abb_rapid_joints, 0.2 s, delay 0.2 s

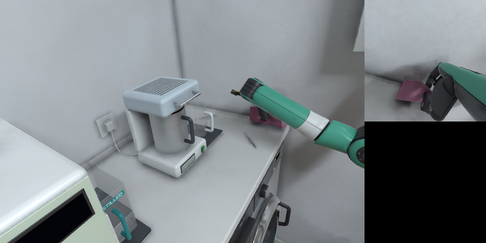R joints 7 18 95 -55 -108 81, 580 -242 42, 0 -26 -97, -28 -93 25, 0, tips 24 47 133, 29 63 135, 9 56 78. Camera 341 646 523, 57 -67 -47, -80 -59 -12
MoveAbsJ [6.7,17.7,94.9,-55.0,-108.3,80.7], vmax, fine, tool0;
g_MoveTo 0.0;
Set_thumb [23.8,46.7,132.8];
Set_index [29.1,63.2,135.3];
Set_middle [8.7,55.8,78.5];

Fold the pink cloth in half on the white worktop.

MoveAbsJ [6.4,16.7,92.0,-57.3,-105.3,83.9], vmax, fine, tool0;
g_MoveTo 0.4;
Set_thumb [25.1,52.7,130.2];
Set_index [29.7,56.9,131.3];
Set_middle [8.7,55.5,78.7];
